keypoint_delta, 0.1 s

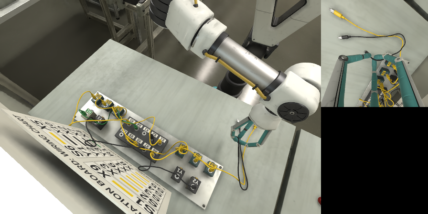R 280 578 157, -10 98 -16, -60 -19 -78, 6, tips 0 -18 200, 5 2 198, -5 2 198. Base. Camera 688, -2 89 46, 100 2 0

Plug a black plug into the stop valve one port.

R486522531510501516512506525t500500500i498500500m502500500 B500500500
